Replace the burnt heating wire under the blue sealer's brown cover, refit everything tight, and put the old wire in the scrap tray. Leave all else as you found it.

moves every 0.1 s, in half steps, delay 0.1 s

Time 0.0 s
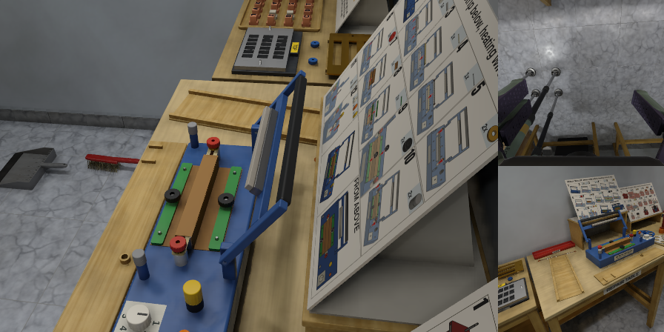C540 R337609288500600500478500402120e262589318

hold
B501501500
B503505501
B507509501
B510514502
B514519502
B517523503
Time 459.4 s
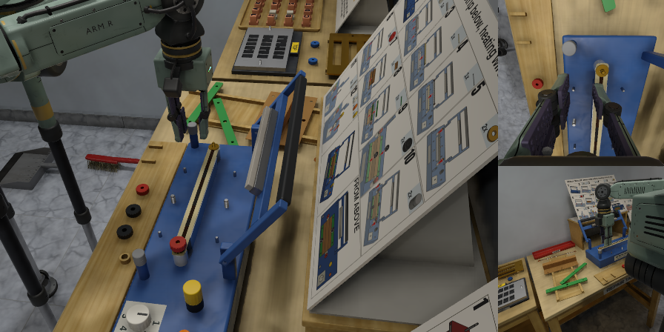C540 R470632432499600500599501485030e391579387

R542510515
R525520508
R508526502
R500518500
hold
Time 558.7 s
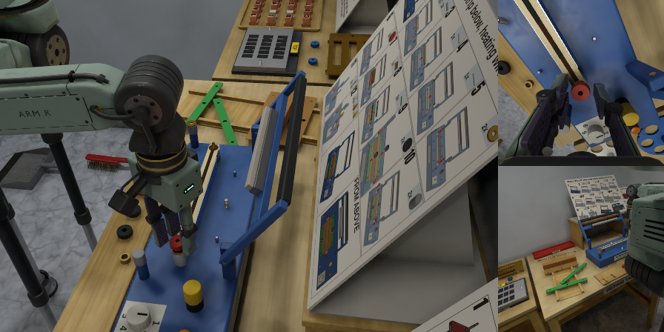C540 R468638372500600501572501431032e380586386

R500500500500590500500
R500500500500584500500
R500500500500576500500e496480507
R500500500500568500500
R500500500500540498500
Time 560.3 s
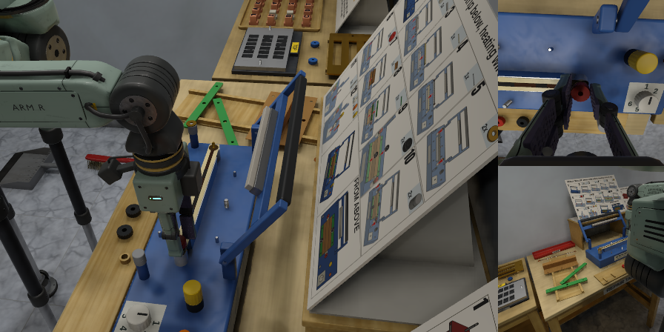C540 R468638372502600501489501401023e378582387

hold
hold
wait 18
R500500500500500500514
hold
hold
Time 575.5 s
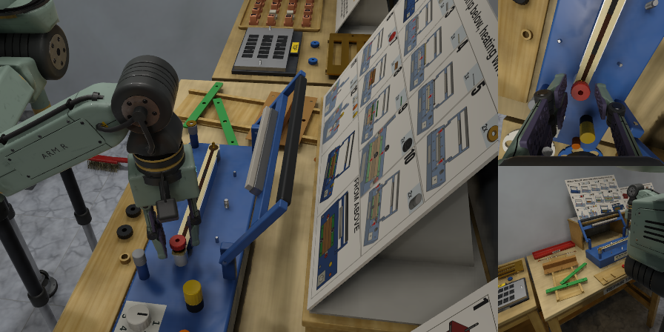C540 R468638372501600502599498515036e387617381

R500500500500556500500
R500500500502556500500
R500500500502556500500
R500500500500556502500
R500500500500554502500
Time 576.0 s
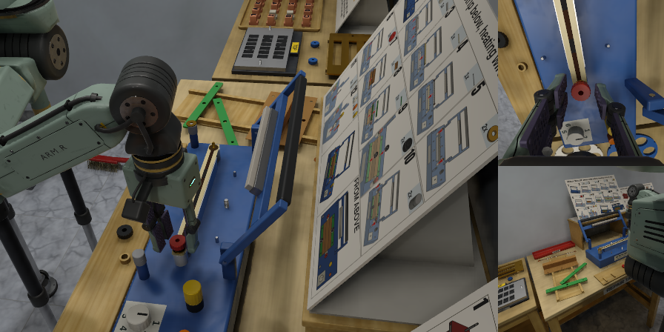C540 R468638372502600502592499462036e387618382

R500500500502554500500
R500500500502556500500
R500500500500556500500
R500500502500550500500
R498500500500528500500
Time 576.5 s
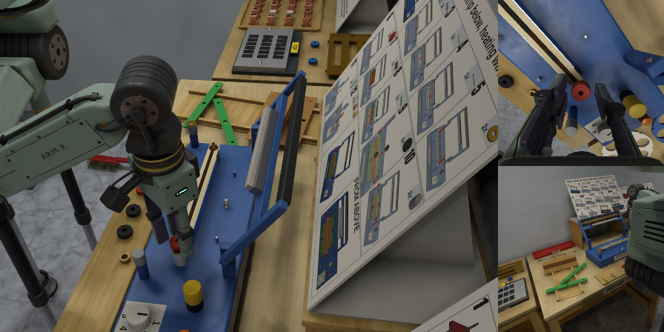C540 R468638372502600501561500421036e387618382

hold
R500500500
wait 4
R500500500500500500464
hold
hold
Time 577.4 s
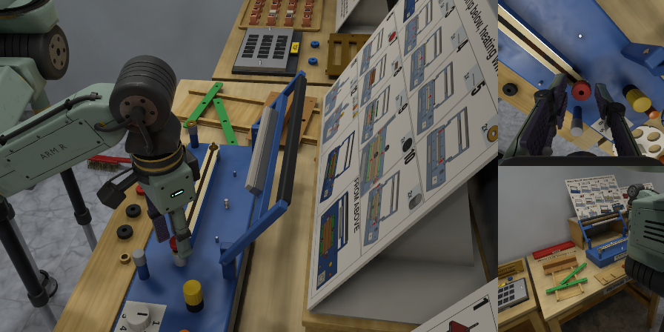C540 R468638372502600501555500417036e387618382

hold
hold
hold
hold
hold
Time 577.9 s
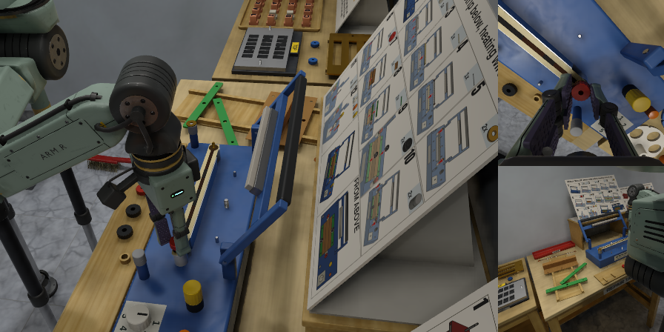C540 R468638372502600501555500417023e387618382

R500500500
hold
hold
hold
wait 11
R500500500500492500500
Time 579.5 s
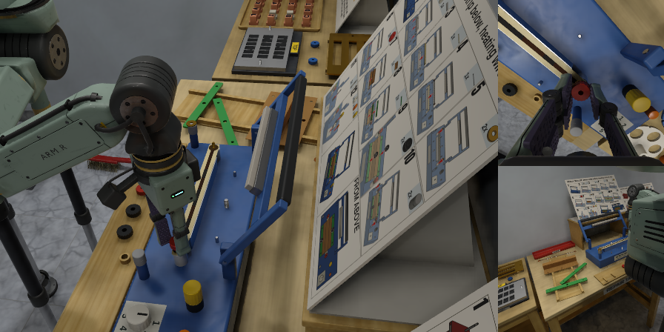C540 R468638372502600501555500417022e387618382

R500500500500466500500
R500500500498442500500
R500500500498434500500
R500500500498434500500
R500500500498434498500
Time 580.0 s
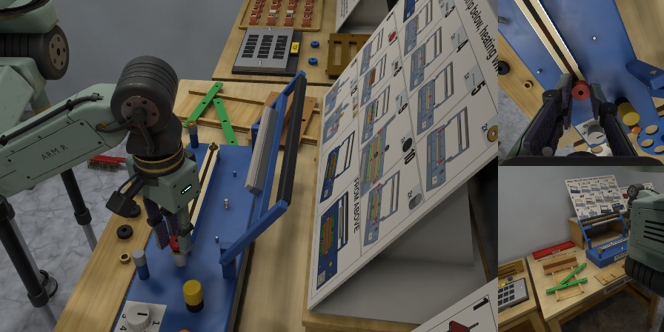C540 R468638372501600502582500442022e387618382

R500500500498434498500
R500500500498432498500
R500500500498432498500
R500500500498432498500
R500500500498432498500
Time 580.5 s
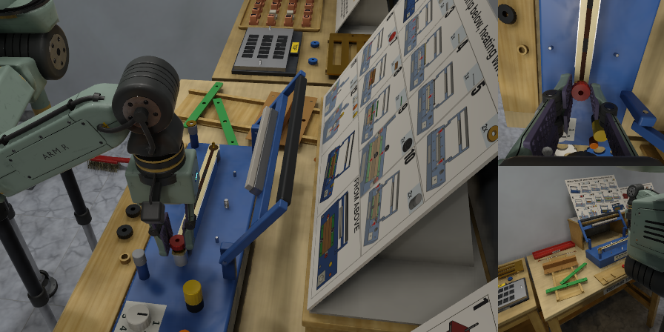C540 R468638372501600502600499501022e388617381

R500500500498434498500
R500500500498432498500
R500500500500432498500
R500500500500434498500
R500500500500442498500
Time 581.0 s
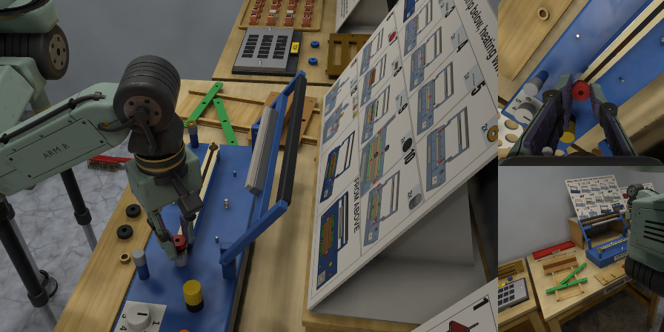C540 R468638372500600501579499561022e388617381

R500500500500466498500
hold
hold
R500500500500500500500
hold
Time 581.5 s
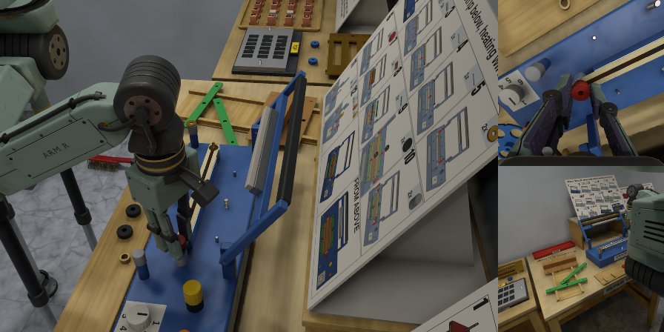C540 R468638372500600501559499580022e388617381

hold
R500498500e496488499
hold
Re494484501
R500500500e500500500
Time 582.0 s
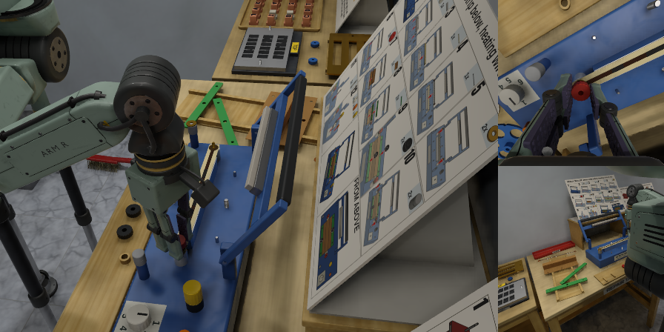C540 R468638372500600501559499580022e387616381

hold
hold
hold
hold
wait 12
R500500500500500500515
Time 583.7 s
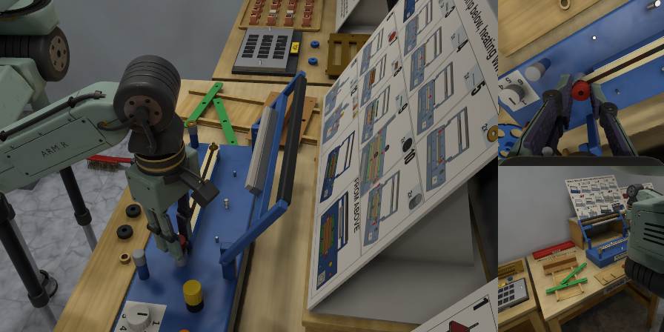C540 R468638372500600501559499580022e387616381

R500500500500500500514
hold
hold
hold
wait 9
R500500500500506500500
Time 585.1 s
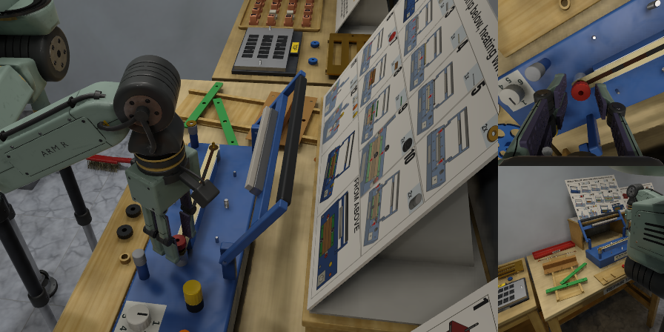C540 R468638372500600501559499580036e387616381

R500500500500528500500
R500500500500550500500
R500500500502560500500
R500500500502560500500
R500500500500562500500
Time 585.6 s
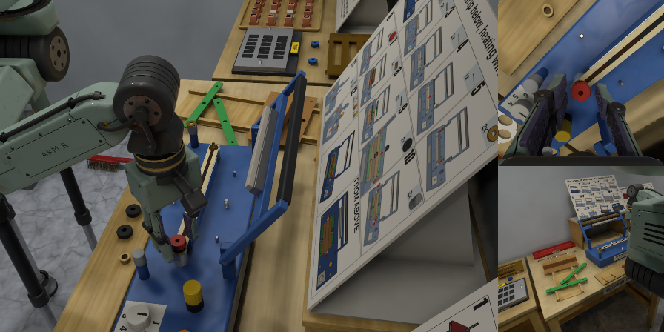C540 R468638372501600502581499558036e387617381

R500500500500560502500
R500500500502562502500
R500500500502562500500
R498500500500554500500
R498500500500530500500
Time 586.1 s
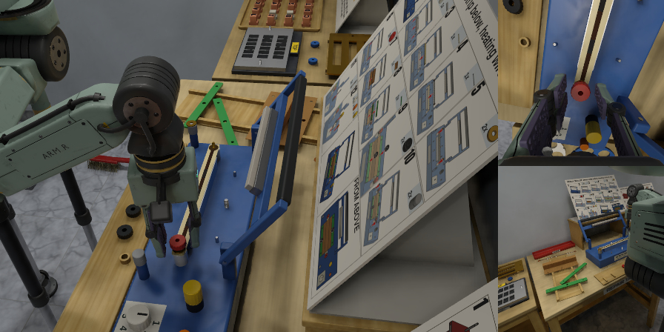C540 R468638372501600502600499503036e387617381

R500500500500510500500
hold
hold
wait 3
R500500500500500500463
hold
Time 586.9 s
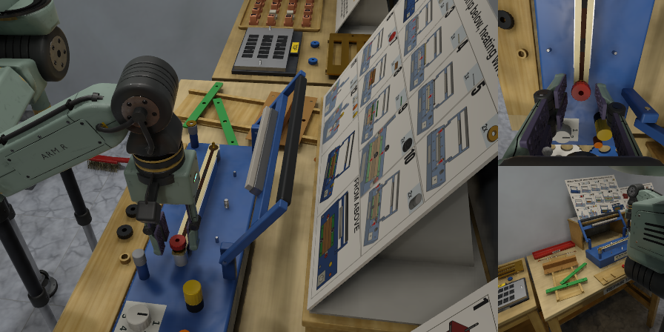C540 R468638372501600502599499489036e387617381

hold
hold
hold
hold
hold
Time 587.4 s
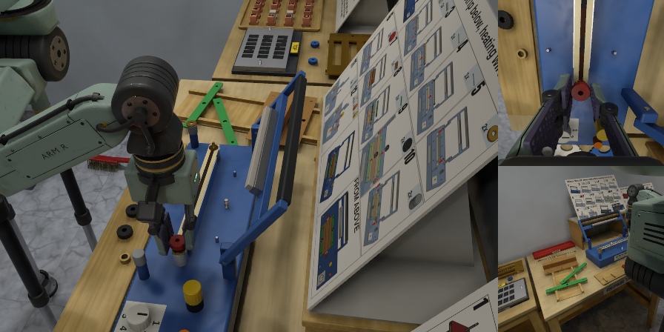C540 R468638372501600502599499489023e387617381

hold
hold
hold
hold
hold
hold
hold
R500500500
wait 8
R500500500500494500500
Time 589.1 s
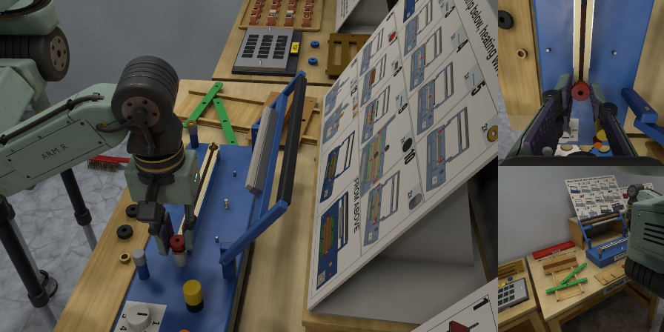C540 R468638372501600502599499489022e387617381

R500500500500472500500
R500500500500450500500
R500500500500440500500
R500500500498440500500
R500500500498440500500
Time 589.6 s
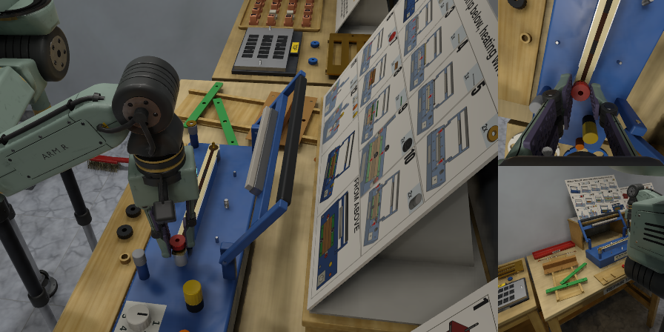C540 R468638372501600502598499521022e388617381

R500500500498440500500
R500500500498440500500
R500500500498438500500
R500500500500444500500
R500500500500468500500
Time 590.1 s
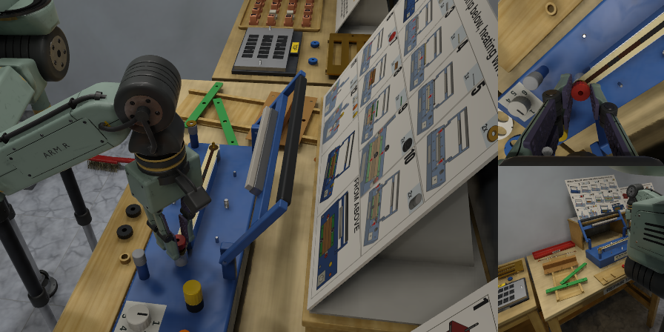C540 R468638372500600501570499571022e388617381

hold
hold
hold
hold
Re498490500
R500498500
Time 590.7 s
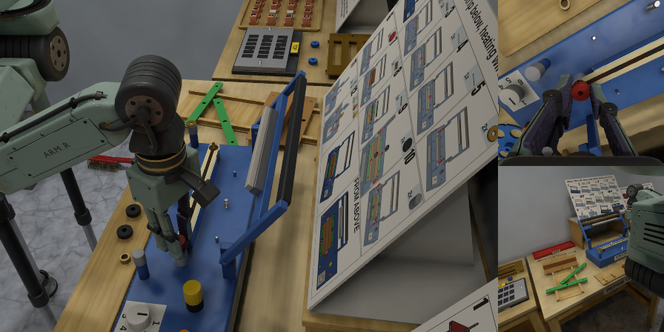C540 R468638372500600501559499581022e388616381

Re496486499
R500500500
Re502506500
hold
hold
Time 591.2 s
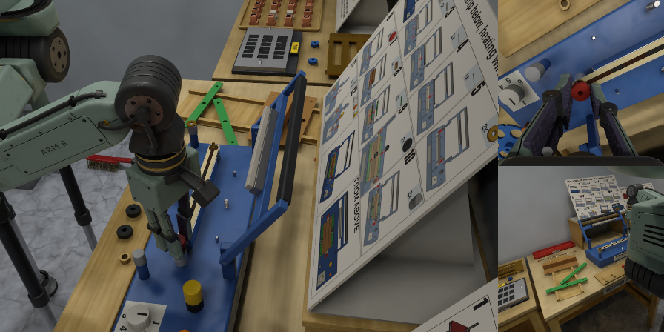C540 R468638372500600501559499580022e387615381

hold
hold
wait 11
R500500500500500500514
hold
hold
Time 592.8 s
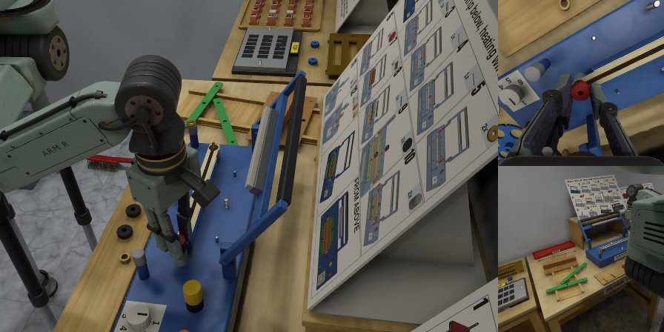C540 R468638372500600501559499580024e387615381

hold
hold
hold
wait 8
R500500500500512500500
R500500500500536500500
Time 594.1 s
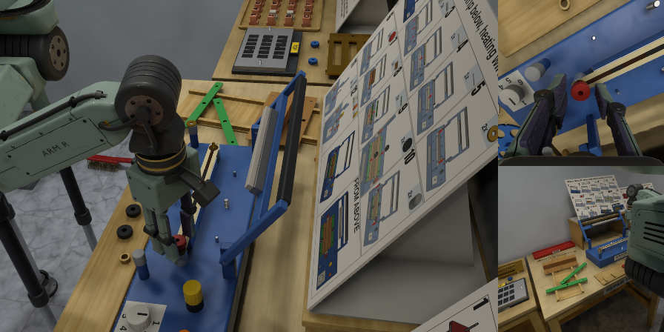C540 R468638372500600501560499580036e387615381

R500500500500554500500
R500500500502560500500
R500500500502562500500
R500500500502562502500
R500500500500560502500
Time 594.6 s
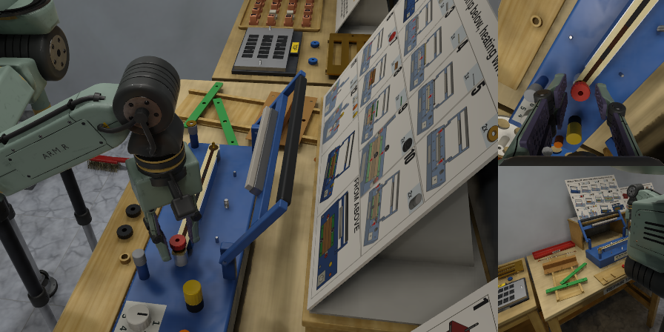C540 R468638372500600502592499539036e387617381

R498500500500560500500
R498500500500560500500
R500500500502560500500
R500500500502562500500
R500500500502562500500
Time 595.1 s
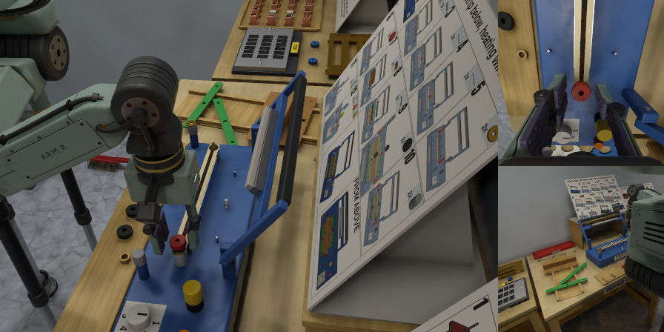C540 R468638372501600503598499482036e387617381

R500500500500560502500
R500500500500560502500
R500500500502562500500
R500500500502562500500
R500500500502560500500
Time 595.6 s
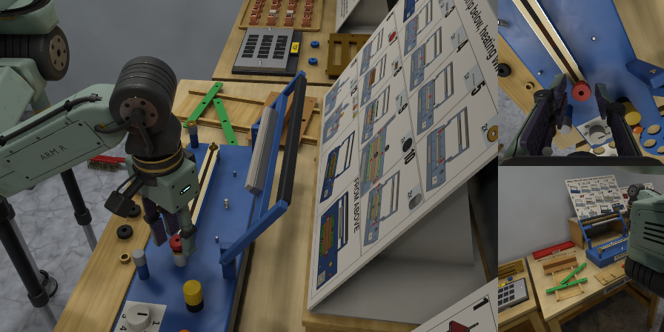C540 R468638372502600503572501431036e387618381

R500500500500560500500
R500500500500550500500
R502500500500524500500
hold
R500500500
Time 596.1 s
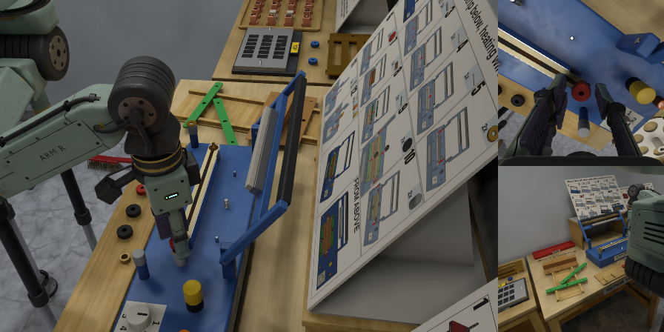C540 R468638372503600502540501408036e387619382

hold
hold
hold
hold
R500500500500500500463
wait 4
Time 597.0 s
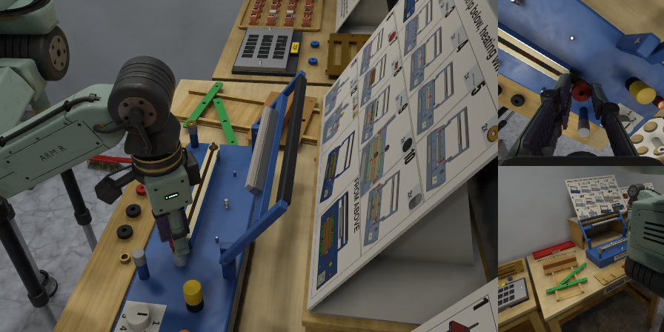C540 R468638372503600502540501408023e387619382

hold
hold
hold
hold
hold
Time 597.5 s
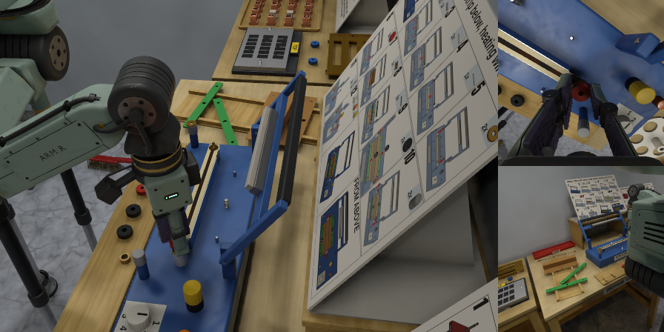C540 R468638372503600502540501408023e387619382

hold
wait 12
R500500500500486500500
R500500500500458500500
R500500500500436500500
R500500500498426500500
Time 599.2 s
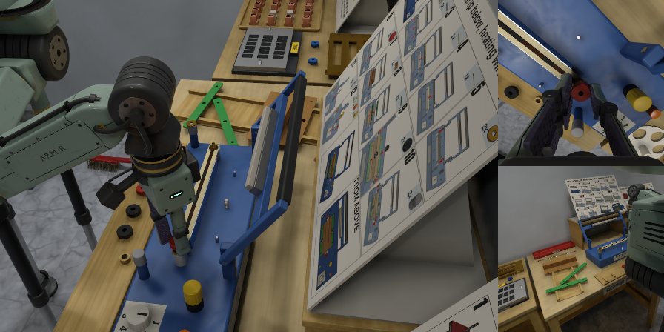C540 R468638372502600503559501419023e387619382

R500500500498426500500
R500500500498428500500
R500500500498428500500
R500500500498428498500
R500500500498428498500
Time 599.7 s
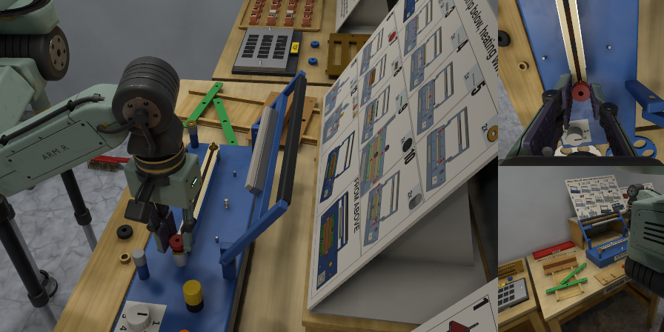C540 R468638372501600503597500476023e388617381

R500500500498426498500
R500500500498426498500
R500500500498428500500
R500500500498428500500
R500500500500426500500
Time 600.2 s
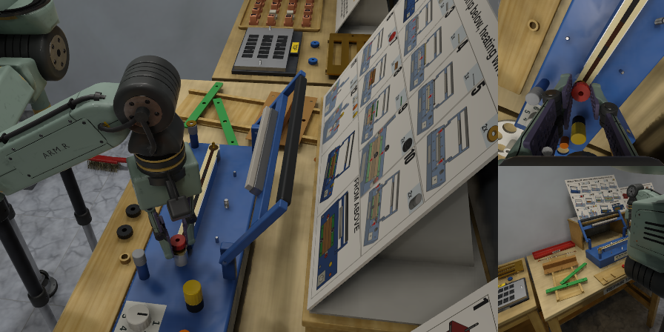C540 R468638372500600502590499543023e388617381

R500500500500426500500
R500500500500440498500
R500500500500470498500
hold
hold
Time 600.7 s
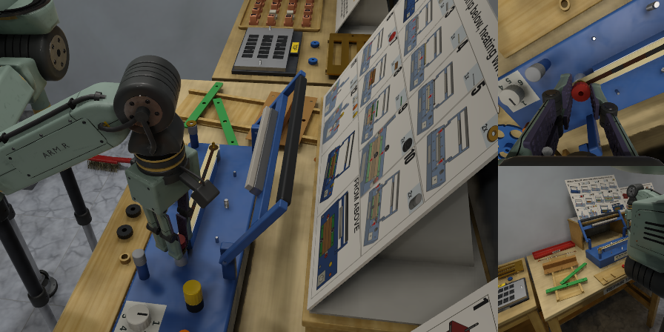C540 R468638372500600502559499581023e387616381

R500500500500500500500
hold
Re498492500
R500498500
Re492488500
R500498500
R498498500e494486499
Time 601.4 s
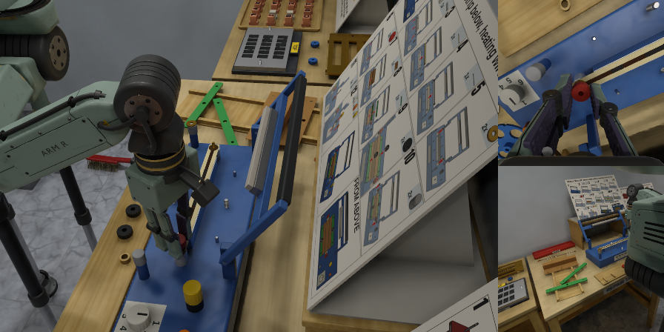C540 R468638372500600502559499581023e387615381

R500500500
R500496500e496484501
hold
R500498500e494486501
R500498500
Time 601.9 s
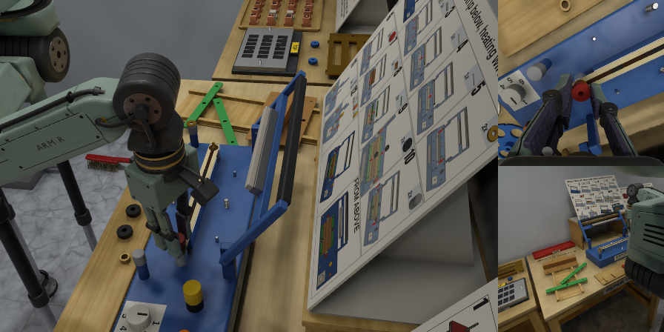C540 R468637372500600502559499581023e385611381

Re494484501
hold
R500498500
hold
hold
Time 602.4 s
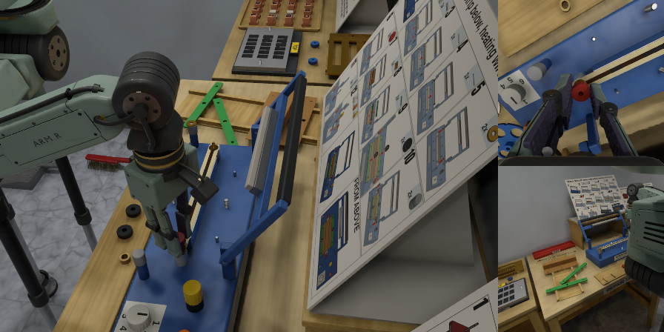C540 R468637372500600502559499581023e384608382

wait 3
R500490500e498486502
R498478500500502500500e495470503
R498470502500508500500e493458505
R498470500500516500500e489450506
R486476499500524500500e476448509
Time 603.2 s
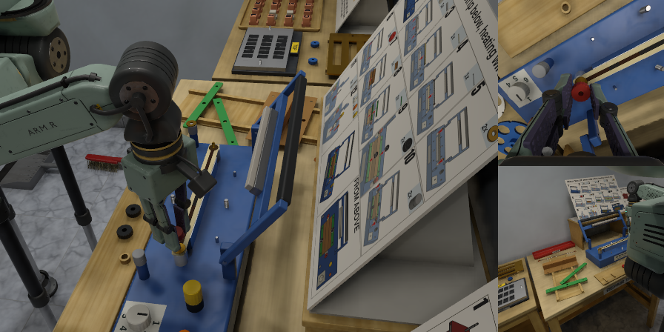C540 R468633372500600502561499579023e383603382

R472486498500526500500e461454512
R462494496500528500500e452460514
R456498496500532500500e447458519
R454502496500532500500e446462521
R454500494500532500500
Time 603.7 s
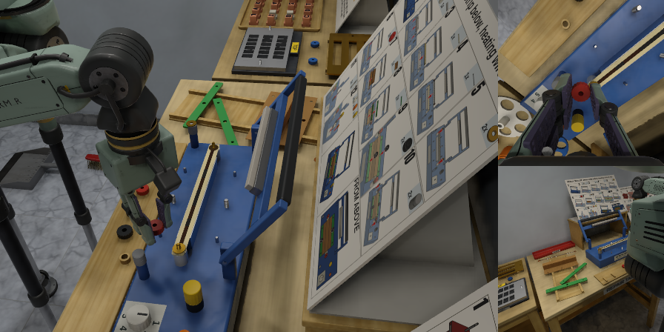C540 R460630371500600501580499561023e373590386

R452500494500534500500e454486514
R452502496500536500500
R452502496500536500500
R452504496502536500500e455494519
R452512496502536500500
